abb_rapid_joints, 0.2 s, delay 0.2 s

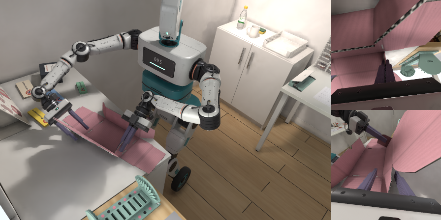R joints 90 24 -118 40 -10 80 -92, 579 -94 30, -18 81 -55, 98 8 -19, 64. L joints 93 34 -106 125 31 -88 104, 536 126 57, 80 7 -59, -9 100 0, 2. Torso joints 317. Base. Camera 1056 665 973, -63 -40 -67, -61 79 10
T_ROB_R: MoveAbsJ [89.6,23.7,-118.5,39.9,-9.7,79.9,-91.8], vmax, fine, tool0;
T_ROB_R: g_MoveTo 64.1;
T_ROB_L: MoveAbsJ [93.2,34.1,-105.9,125.3,30.8,-87.5,104.4], vmax, fine, tool0;
T_ROB_L: g_MoveTo 2.3;
Set_torso [317.1];
Set_base [0.0,0.0,0.0];

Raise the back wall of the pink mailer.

T_ROB_R: MoveAbsJ [89.2,23.5,-117.9,42.3,-9.8,77.3,-91.5], vmax, fine, tool0;
T_ROB_R: g_MoveTo 0.0;
T_ROB_L: MoveAbsJ [93.0,34.1,-106.2,125.2,30.3,-87.5,104.6], vmax, fine, tool0;
T_ROB_L: g_MoveTo 0.3;
Set_base [0.0,-0.1,0.0];
